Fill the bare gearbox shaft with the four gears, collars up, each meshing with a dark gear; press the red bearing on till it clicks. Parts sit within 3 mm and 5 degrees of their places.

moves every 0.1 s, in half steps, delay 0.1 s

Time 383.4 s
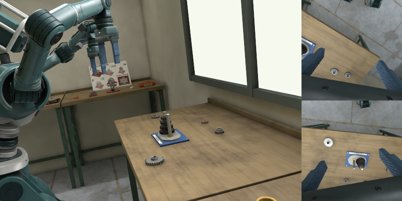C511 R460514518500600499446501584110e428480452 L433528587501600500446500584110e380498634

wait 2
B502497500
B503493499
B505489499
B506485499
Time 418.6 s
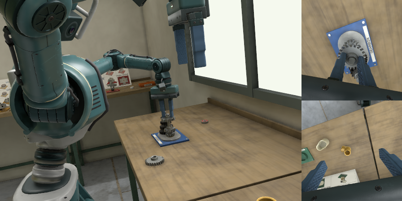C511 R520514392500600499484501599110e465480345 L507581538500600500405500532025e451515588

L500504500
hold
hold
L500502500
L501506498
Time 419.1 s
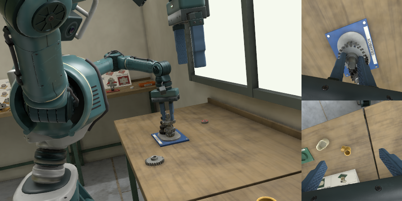C511 R520514392500600499484501599110e465480345 L507583538500600500405500532025e452516588

L501510498
L501510498
L501510498
L501510498
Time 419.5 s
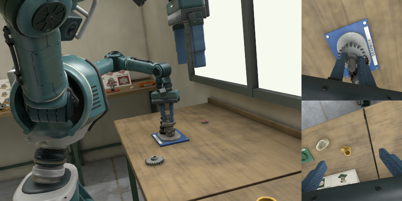C511 R520514392500600499484501599110e465480345 L507585538500600500405500532025e452517588

L501508498
hold
hold
L501498498500500500514
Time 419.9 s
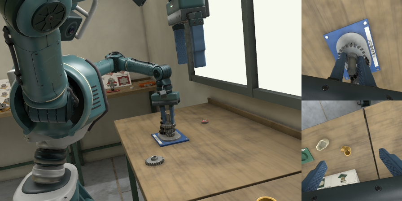C511 R520514392500600499484501599110e465480345 L507587538500600500405500532025e452517588

L501496498500500500508
L501494498
L500492500
L500480500
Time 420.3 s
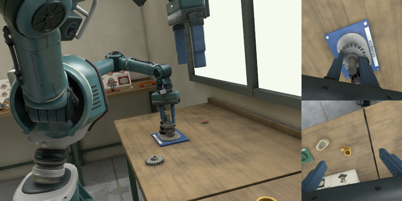C511 R520514392500600499484501599110e465480345 L507586537500600501405500532033e453517587

L500464500
L500438496e494474499
L497422486e497466497
L487438453500508500500e516468487
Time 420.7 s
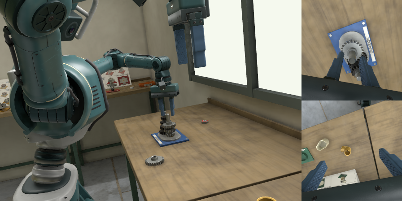C511 R520514392500600499484501599110e465480345 L507576537501600500405500532033e452514587

L476468420500516500505
L469498404500520500500
L467518403500520500500
L468534406499518502500
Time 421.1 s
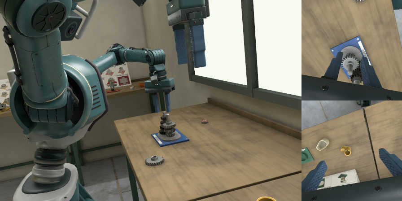C511 R520514392500600499484501599110e465480345 L502570520501600501410501543038e458509583

L471546409499518502506
L472556412498518499500e570510447
L473562415498518499500e571514441
L474560419498518499500e568520433
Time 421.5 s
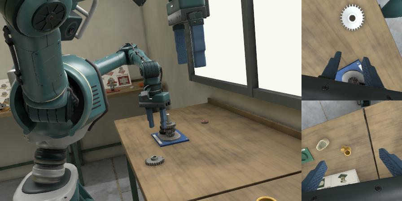C511 R520514392500600499484501599110e465480345 L495581501501600501416500555044e473510573

L476554424498516499500
L481538442498512499500
L490524463499508502500
L496512483
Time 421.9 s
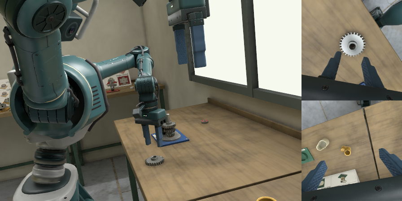C511 R520514392500600499484501599110e465480345 L490591487501600500423500563044e486514560

L498504495500502500500
hold
hold
L499508502
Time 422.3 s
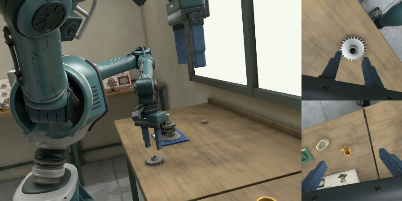C511 R520514392500600499484501599110e465480345 L490592485500600500424500565044e487515557

L497520501498500499496
L496534500
L496540500500500500496
L496536498
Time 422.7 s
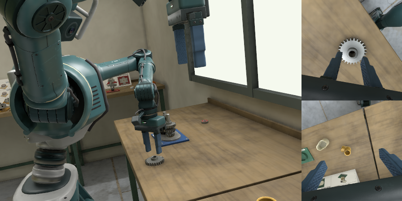C511 R520514392500600499484501599110e465480345 L489597485501600500424501564036e488518557

L498524499
L500512500
L500504500
hold
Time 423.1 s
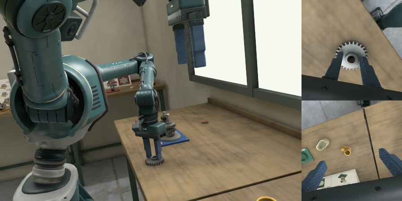C511 R520514392500600499484501599110e465480345 L489602485501600500424501565036e489521557

L500500500500500500464
hold
hold
hold
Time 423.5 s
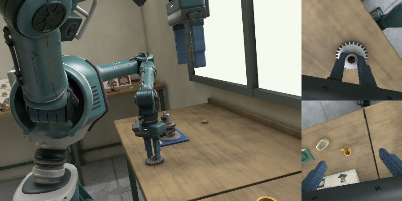C511 R520514392500600499484501599110e465480345 L489602485501600500424501565026e489521556

hold
hold
L502486501
L502468505
L507444518500496500500e481460524
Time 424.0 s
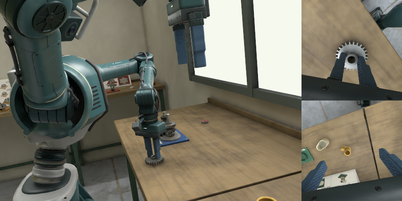C511 R520514392500600499484501599110e465480345 L489600485501600500424501564026e488521557

L511426535500494500500e466450538
L519424552500492500500e453452549
L523430564500492500500
L524434571500490500500
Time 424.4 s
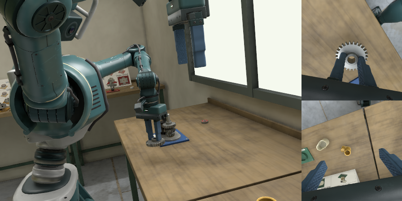C511 R520514392500600499484501599110e465480345 L492585494501600500421501561026e482512565

L522434575500490500500
L525436578502490501500
L526444581502490501500
L529460584500488500500
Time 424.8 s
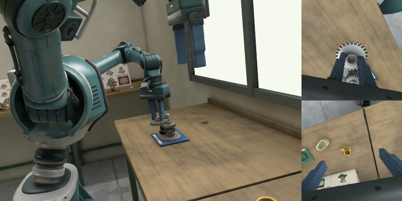C511 R520514392500600499484501599110e465480345 L498572510500600500416500555026e467507577

L531474591500488500500
L530494593503490499500e448510530
L528508588503492499500e455512524
L522510566500492500500
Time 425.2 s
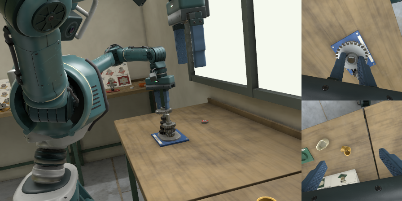C511 R520514392500600499484501599110e465480345 L504568530501600500412500548026e455509585

L514506543
L507502520
hold
L500498500
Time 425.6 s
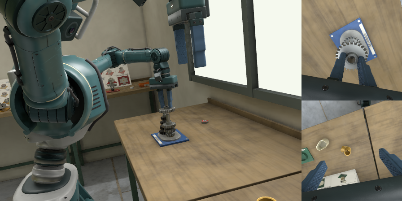C511 R520514392500600499484501599110e465480345 L507569538500600499411500546026e450511588

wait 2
L500504500
L500512500
L501516498
L501516498
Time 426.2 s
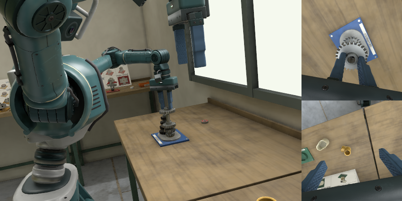C511 R520514392500600499484501599110e465480345 L507571538500600500411500546026e450512588

L498518499
L498520499
L500520500
L501518498
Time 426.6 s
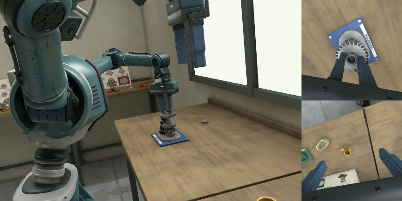C511 R520514392500600499484501599110e465480345 L507576538500600500411500546026e451513588

hold
hold
hold
L501500498
L501506498
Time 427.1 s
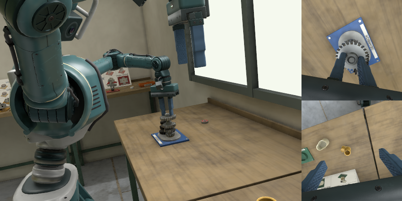C511 R520514392500600499484501599110e465480345 L507578538500600500411500546026e451514588

L501510498
L501510498
L501510498
L501510498
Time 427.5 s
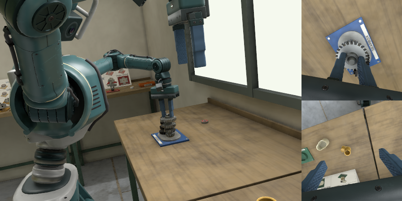C511 R520514392500600499484501599110e465480345 L507580538500600500411500546026e451515588

L501508498
hold
hold
L501500498500500500514
L501498498500500500507
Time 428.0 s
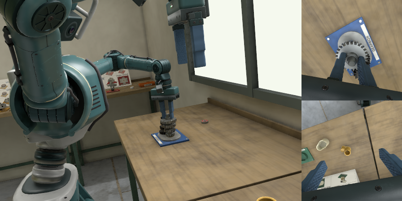C511 R520514392500600499484501599110e465480345 L507581538500600500411500546026e451516588

L501496498
L500490500
L499480502
L502468505
